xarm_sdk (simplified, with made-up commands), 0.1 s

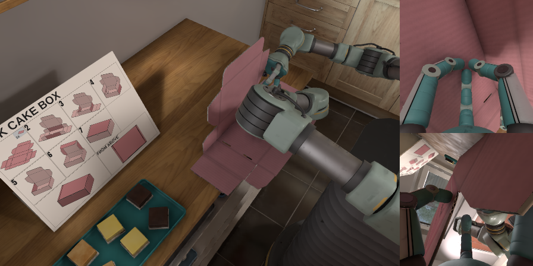R 550 -108 948, -4 96 -27, -100 -3 4, 45, tips 0 -31 134, 26 15 133, -26 15 133. L 512 -19 880, 64 7 -76, 76 9 65, 9, tips 0 13 146, 11 -6 147, -11 -6 146. Base. Camera 246 633 1686, 37 -50 -78, -80 -61 1
right.set_servo_cartesian([550.0, -108.3, 947.9, 171.2, 74.3, -97.0])
right.set_gripper_position(267)
right.move_thumb(0.0, -30.9, 133.8)
right.move_index(26.2, 15.0, 132.5)
right.move_middle(-25.8, 14.8, 132.6)
left.set_servo_cartesian([511.8, -18.5, 879.8, 139.5, 0.1, 96.5])
left.set_gripper_position(52)
left.move_thumb(0.0, 12.6, 146.4)
left.move_index(11.0, -5.6, 146.5)
left.move_middle(-10.6, -5.8, 146.4)
base.move(0.0, 0.0, 0.0)

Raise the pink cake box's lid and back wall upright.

right.set_servo_cartesian([531.3, -107.3, 940.2, 205.4, 71.5, -63.6])
right.set_gripper_position(255)
right.move_thumb(0.0, -27.0, 131.9)
right.move_index(26.3, 14.7, 133.0)
right.move_middle(-26.1, 14.8, 132.8)
left.set_servo_cartesian([512.7, -16.9, 870.9, 140.0, -0.2, 96.6])
left.set_gripper_position(217)
left.move_index(25.9, -19.4, 152.5)
left.move_middle(-26.9, -19.0, 153.1)
base.move(0.1, 0.0, 0.0)
